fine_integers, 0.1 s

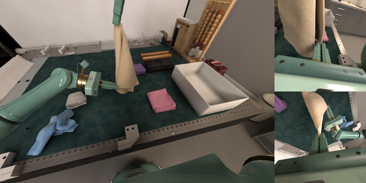R 550 -36 1212, 9 33 -94, -93 37 4, 3. L 497 16 966, -12 -94 -32, -99 13 0, 3. Base. Camera 175 -17 1289, 63 -15 -76, -22 -97 0
55001,-3575,121174,-15974,23734,3306,258,49701,1633,96631,13330,-15130,9590,252,0,0,0

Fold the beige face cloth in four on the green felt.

55015,-3579,121184,-15992,23720,3304,39,50024,1554,96691,13332,-15144,9601,32,1,22,0
